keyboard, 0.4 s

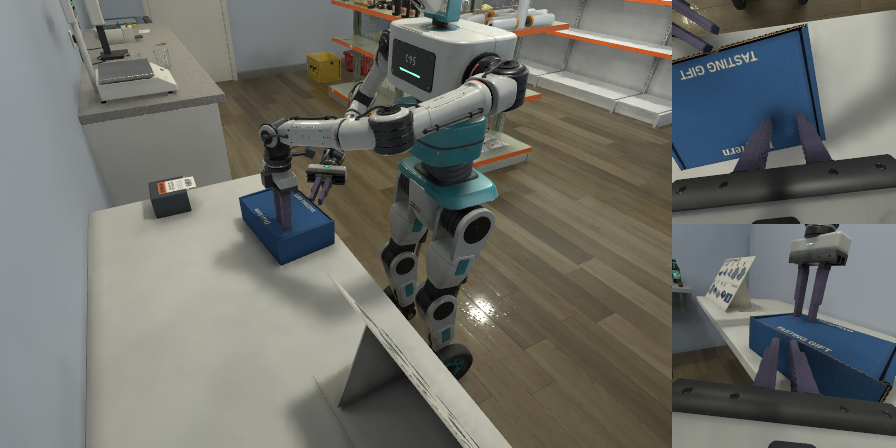R -71 670 1072, -21 9 -97, -98 1 21, 16. L -153 647 925, -1 100 -1, 46 0 -89, 40. Base. Camera 1522, -1 58 81, 100 1 0

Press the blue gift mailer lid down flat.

R> d3 r3 w9 l1 z8 L> a1 r5 w1
